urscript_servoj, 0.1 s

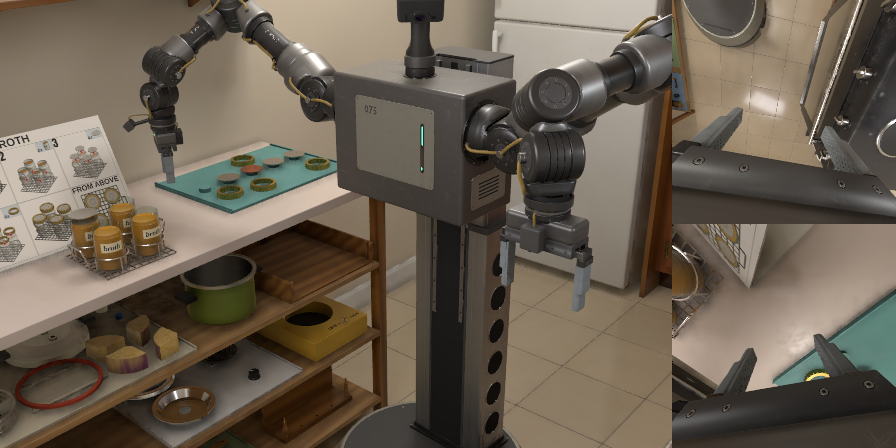R joints 9 122 -41 108 -52 21 -52, 269 -663 114, 1 0 -100, -45 -89 0, 80. L joints -10 125 11 117 -72 30 128, 375 510 228, 0 0 -100, 0 100 0, 110. Torso joints 689. Base. Camera 1330 1070 801, -64 -67 -39, -71 70 -4
servoj([0.1529, 2.1211, -0.7110, 1.8855, -0.9015, 0.3644, -0.9014]) # right
rq_move(69) # right
servoj([-0.1696, 2.1903, 0.1854, 2.0337, -1.2507, 0.5299, 2.2342]) # left
rq_move(0) # left
set_torso([0.689])
set_base([0.000, 0.000, 0.0000])

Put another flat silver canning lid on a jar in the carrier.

servoj([0.2989, 2.1618, -0.9646, 1.9234, -0.8239, 0.3380, -0.9884]) # right
servoj([-0.1699, 2.1908, 0.1859, 2.0345, -1.2506, 0.5290, 2.2354]) # left
set_base([0.000, 0.000, 0.0001])
